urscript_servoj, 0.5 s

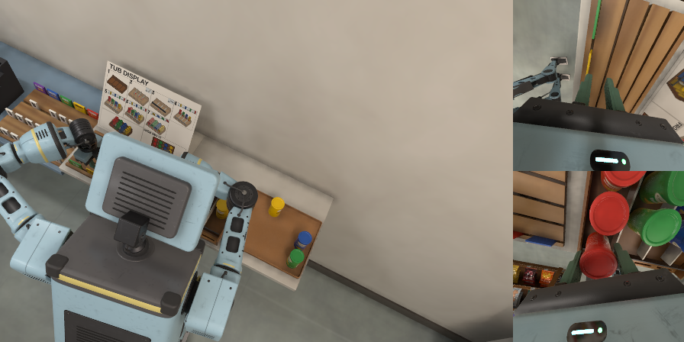R joints 117 1 -88 92 -89 92 -107, 421 80 957, 1 0 -100, 31 -95 0, 54. L joints 119 69 -93 113 -90 89 -56, 452 364 939, 1 0 -100, 99 -16 1, 24. Torso joints 413. Base. Camera -170 -263 2335, 50 2 -86, 28 -95 14
servoj([2.0461, 0.0133, -1.5358, 1.5994, -1.5551, 1.6085, -1.8666]) # right
rq_move(130) # right
servoj([2.0714, 1.2105, -1.6209, 1.9693, -1.5638, 1.5556, -0.9736]) # left
rq_move(199) # left
set_torso([0.413])
set_base([0.000, 0.000, 0.0000])

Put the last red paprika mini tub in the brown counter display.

servoj([2.0223, 0.0077, -1.5639, 1.5886, -1.5783, 1.5946, -1.8212]) # right
rq_move(148) # right
set_base([0.000, 0.000, 0.0002])
